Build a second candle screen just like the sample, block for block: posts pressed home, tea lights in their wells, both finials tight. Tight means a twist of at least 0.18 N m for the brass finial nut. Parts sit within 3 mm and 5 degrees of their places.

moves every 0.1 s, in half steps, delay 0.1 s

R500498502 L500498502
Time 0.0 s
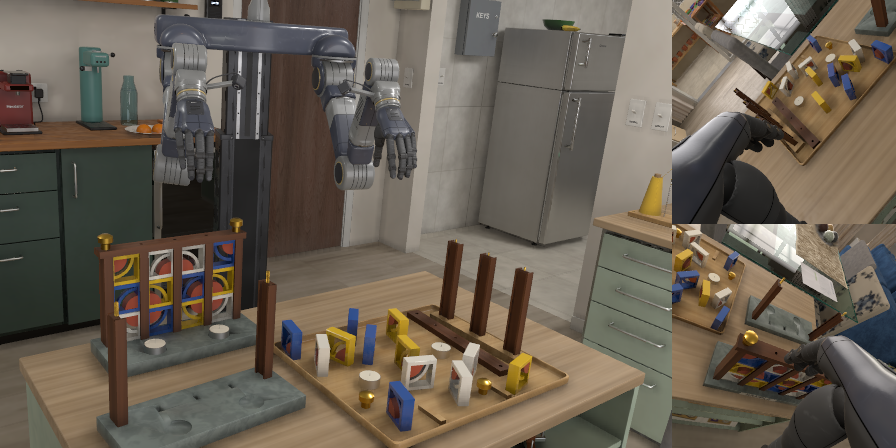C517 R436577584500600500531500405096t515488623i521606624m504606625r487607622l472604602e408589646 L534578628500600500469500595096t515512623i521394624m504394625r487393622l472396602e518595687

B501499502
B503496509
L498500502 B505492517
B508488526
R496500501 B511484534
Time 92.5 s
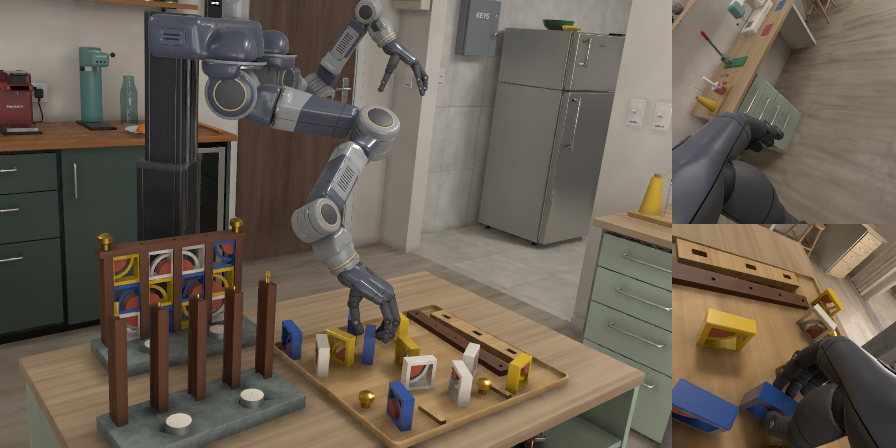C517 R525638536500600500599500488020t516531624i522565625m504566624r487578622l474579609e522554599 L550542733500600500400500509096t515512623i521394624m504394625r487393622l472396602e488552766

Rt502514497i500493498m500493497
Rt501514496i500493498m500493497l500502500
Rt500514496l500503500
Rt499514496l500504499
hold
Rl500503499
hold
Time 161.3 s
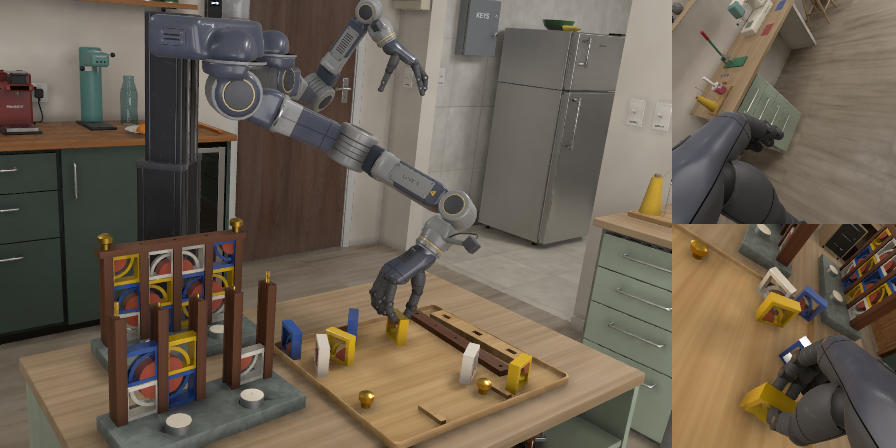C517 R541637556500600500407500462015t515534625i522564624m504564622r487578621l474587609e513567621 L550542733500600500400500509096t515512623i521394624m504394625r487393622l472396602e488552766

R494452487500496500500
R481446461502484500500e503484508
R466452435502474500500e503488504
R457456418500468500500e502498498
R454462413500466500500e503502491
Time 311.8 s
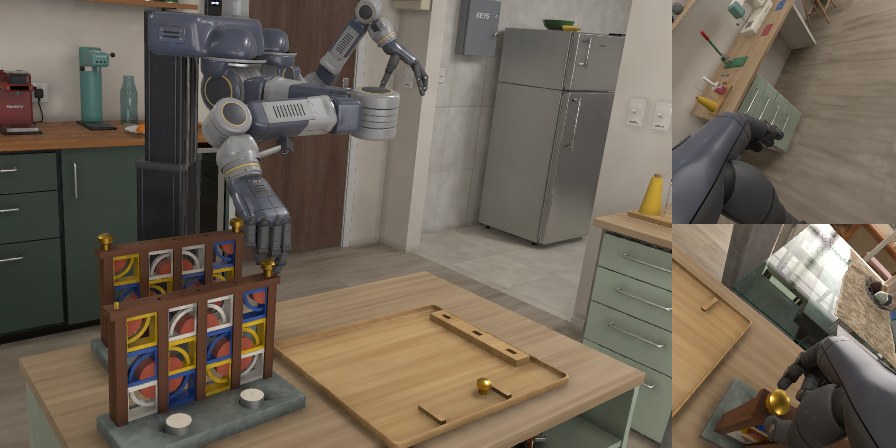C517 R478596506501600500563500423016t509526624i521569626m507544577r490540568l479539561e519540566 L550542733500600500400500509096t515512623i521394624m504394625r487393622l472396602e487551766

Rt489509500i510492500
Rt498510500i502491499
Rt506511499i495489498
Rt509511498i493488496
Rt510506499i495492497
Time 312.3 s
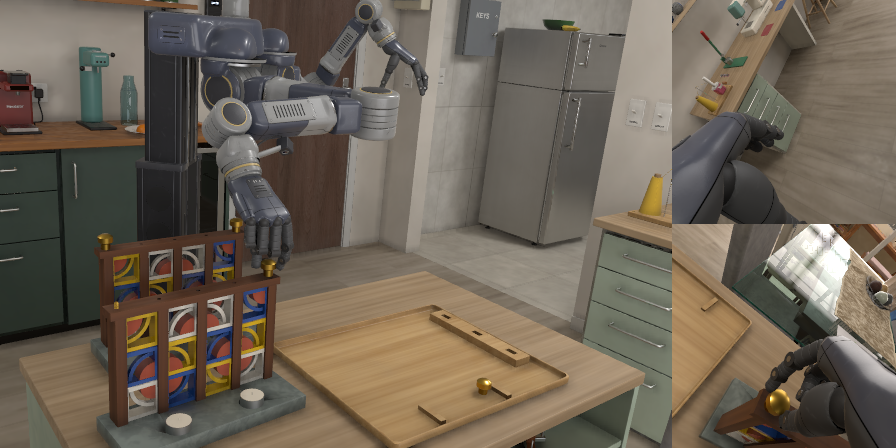C517 R478596506501600500563500423000t501536624i528560626m507544577r490540568l479539561e519540566 L550542733500600500400500509096t515512623i521394624m504394625r487393622l472396602e487551766

Rt510506499
Rt511506499i495493497
Rt511507498i494493497
Rt512507498i493493497
Rt512508497i493492497
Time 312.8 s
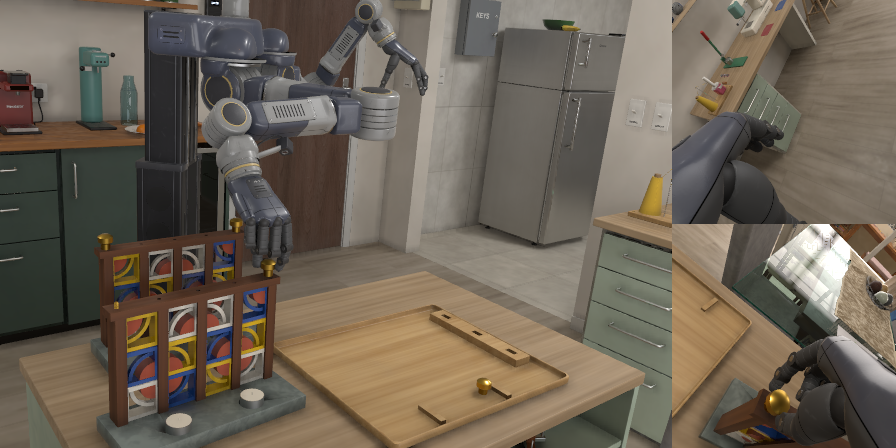C517 R478596505501600500563500423005t505533624i525562626m507544577r490540568l479539561e519540566 L550542733500600500400500509096t515512623i521394624m504394625r487393622l472396602e487551766

Rt512510497i494491497
Rt511511496i495490497
hold
Rt504499500i498502500
Rt502496500i499505500
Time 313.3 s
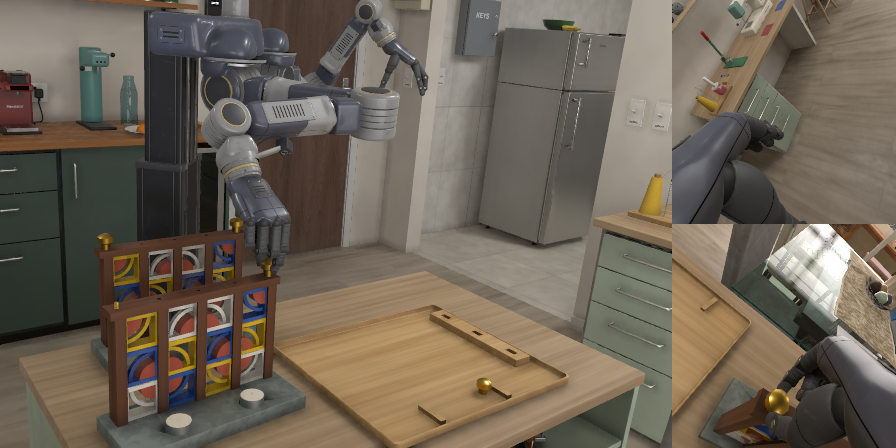C517 R478596505501600500563500423010t515529624i515565626m507544577r490540568l479539561e519540566 L550542732500600500400500509096t515512623i521394624m504394625r487393622l472396602e487551766

hold
Rt496497500i504503500
Rt488501500i511499500
Rt483506500i515494500
Rt485508499i513492499
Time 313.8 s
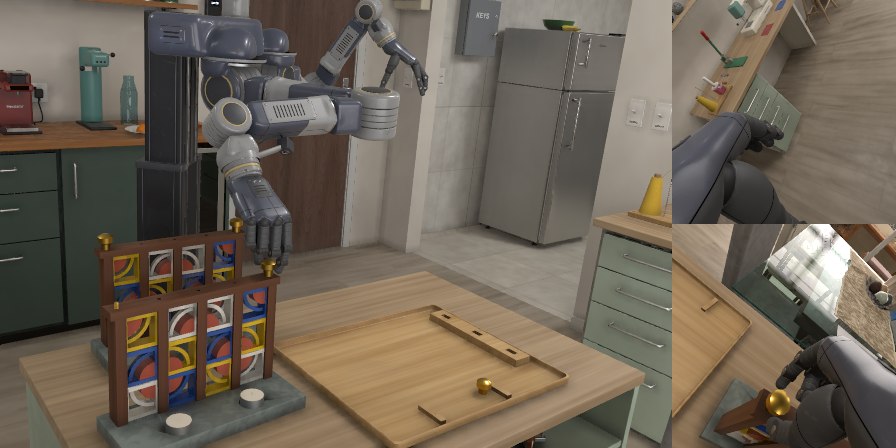C517 R478596506501600500563500423016t509526625i522569626m507544577r490540568l479539561e519540566 L550542733500600500400500509096t515512623i521394624m504394625r487393622l472396602e487551766

Rt494509499i505491499
Rt504511499i498490498
Rt510512499i494489498
Rt510507500i494492498
Rt510506500
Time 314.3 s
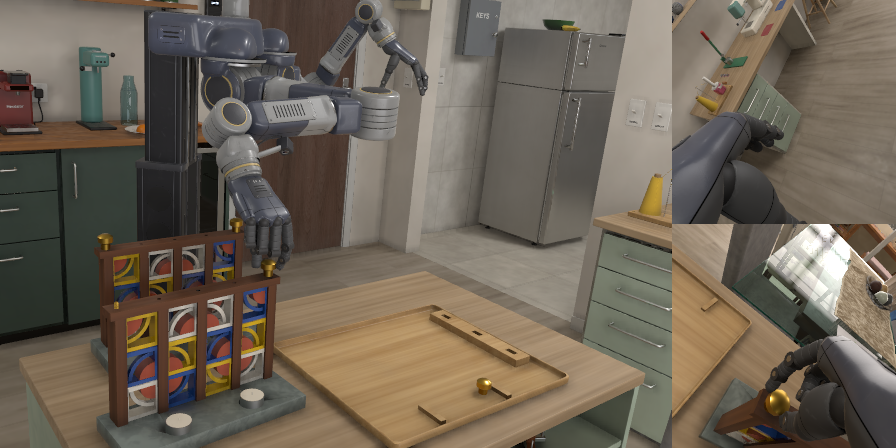C517 R478596506501600500563500423000t501536624i529559625m507544577r490540568l479539561e519540566 L550542733500600500400500509096t515512623i521394624m504394625r487393622l472396602e487551766

Rt510506499i495493497
Rt511506498i494493497
Rt512507498i494493497
Rt512508497i493492497
Rt512509497i493491497
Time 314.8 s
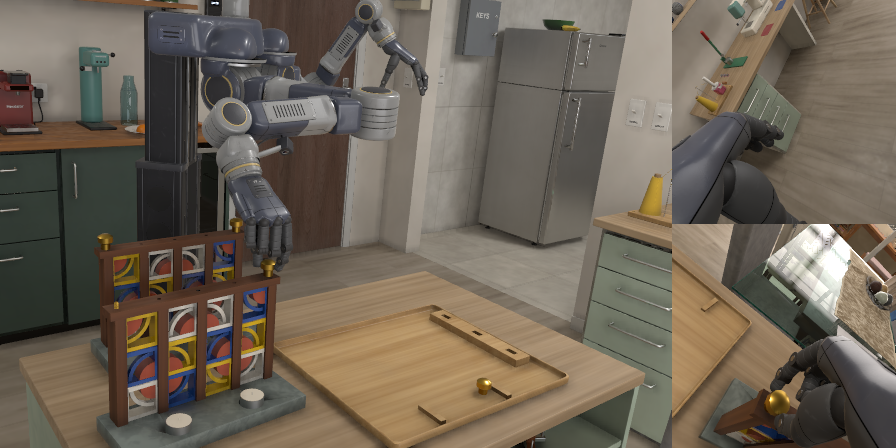C517 R478596505501600500563500423007t506532624i523563626m507544577r490540568l479539561e519540566 L550542733500600500400500509096t515512623i521394624m504394625r487393622l472396602e487552766

Rt511511497
Rt510512497i497489497
Rt505500500i498501500
Rt503497499i498503500
Rt502496499i499505499
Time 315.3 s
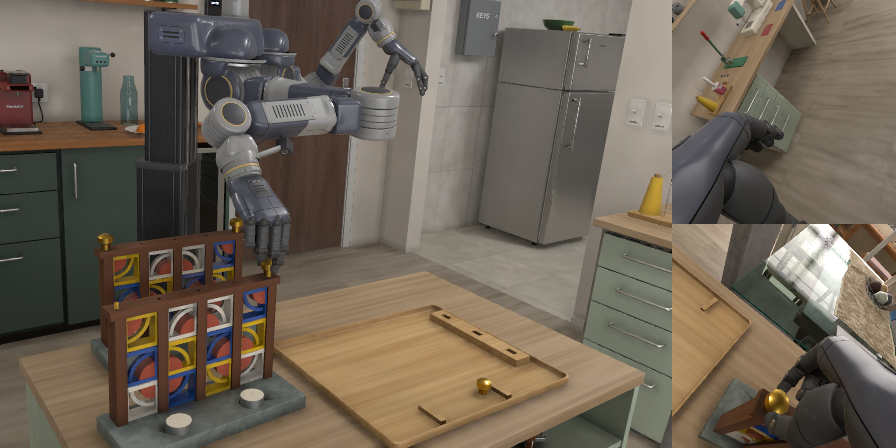C517 R478596505501600500563500423011t515529625i515566626m507544577r490540568l479539561e519540566 L550542733500600500400500509096t515512623i521394624m504394625r487393622l472396602e487551766

Rt498497499i502503499
Rt490499500i508501500
Rt485504500i514496500
Rt484507500i515493500
Rt491509500i509492500
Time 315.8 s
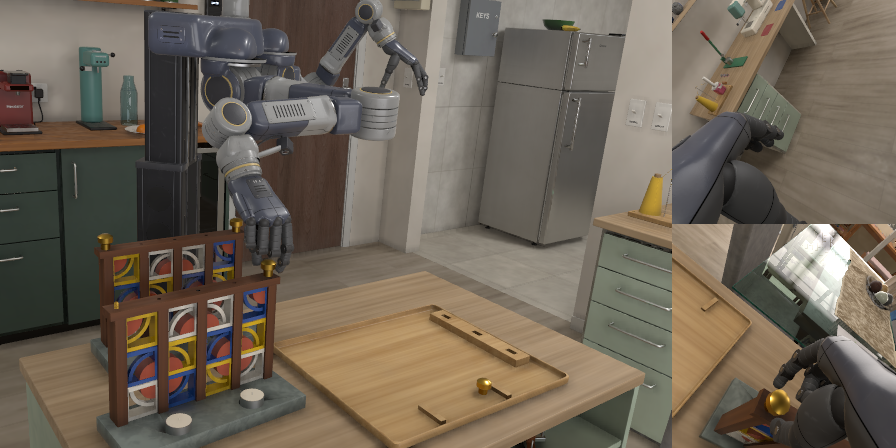C517 R478596506501600500563500423013t505527624i525568625m507544577r490540568l479539561e519540566 L550542733500600500400500509096t515512623i521394624m504394625r487393622l472396602e487551766

Rt500510500i500491499
Rt507512499i494489498
Rt509511499i493489497
Rt510506500i495492498
Rt510506499i495493497
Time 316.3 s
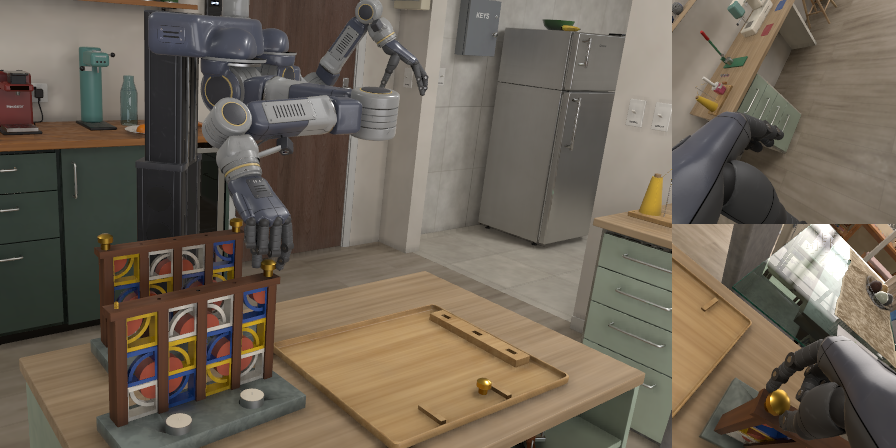C517 R478596506501600500563500423001t501536624i528560626m507544577r490540568l479539561e519540566 L550542733500600500400500509096t515512623i521394624m504394625r487393622l472396602e487551766

Rt511506498i495493497
Rt511507498i494493497
Rt512508497i494492497
Rt512509497i493492497
Rt512510497i494491497
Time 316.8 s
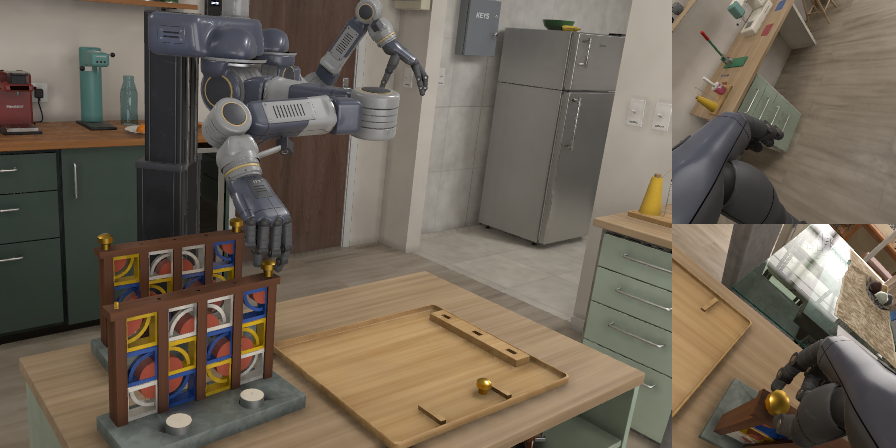C517 R478596505501600500563500423007t507531624i522564626m507544577r490540568l479539561e519540566 L550542733500600500400500509096t515512623i521394624m504394625r487393622l472396602e487551766

R498500500
Rt508512496i498489497
Rt504499499i498502500
Rt503496499i499505500
Rt501496500
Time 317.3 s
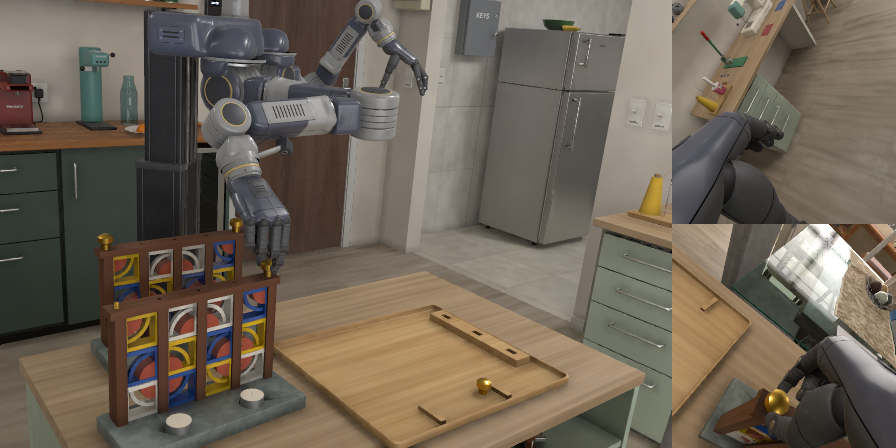C517 R478596505501600500563500423012t515528624i515566626m507544577r490540568l479539561e519540566 L550542733500600500400500509096t515512623i521394624m504394625r487393622l472396602e487551766

Rt494498500i506503500
Rt487502500i512498500
Rt483506500i515494500
Rt487508500i511492500
Rt496509500i503491499
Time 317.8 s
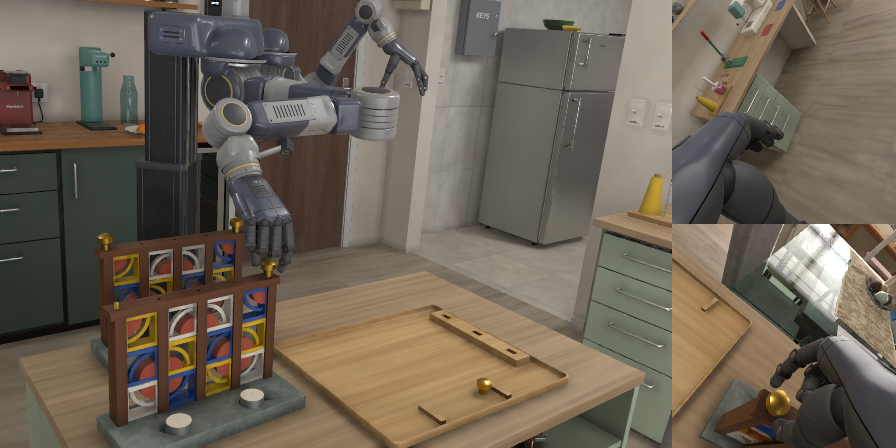C517 R478596506501600500563500423009t500530624i530565626m507544577r490540568l479539561e519540566 L550542733500600500400500509096t515512623i521394624m504394625r487393622l472396602e487551766

Rt505511499i497489498
Rt510512499i494488497
Rt510507500i495492498
Rt510506499i495493497
Ri494493497
